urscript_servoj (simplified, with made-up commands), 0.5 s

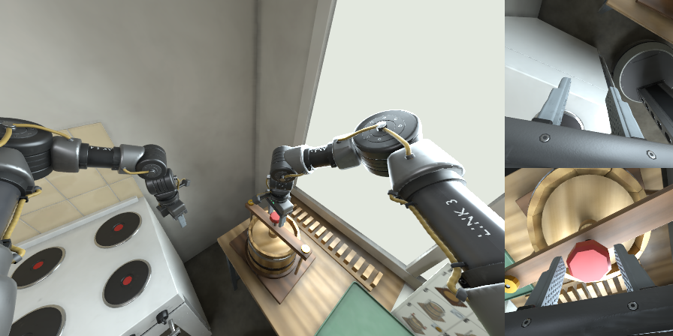R joints 102 -2 -128 82 -53 16 -129, 551 -48 289, 0 0 -100, 83 56 0, 61. L joints 103 41 -126 105 -61 2 -63, 500 331 293, 0 0 -100, -56 -83 0, 44. Torso joints 934. Base. Camera 136 8 863, 78 7 -62, 9 -100 0
right: servoj([1.7718, -0.0268, -2.2361, 1.4298, -0.9266, 0.2876, -2.2557])
right: rq_move(114)
left: servoj([1.7947, 0.7210, -2.1963, 1.8354, -1.0689, 0.0410, -1.0918])
left: rq_move(152)
set_torso([0.934])
set_base([0.000, 0.000, 0.0000])

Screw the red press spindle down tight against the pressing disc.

right: servoj([1.8114, -0.0557, -2.3205, 1.4478, -0.8336, 0.3225, -2.6752])
right: rq_move(212)
set_base([0.000, 0.000, 0.0002])
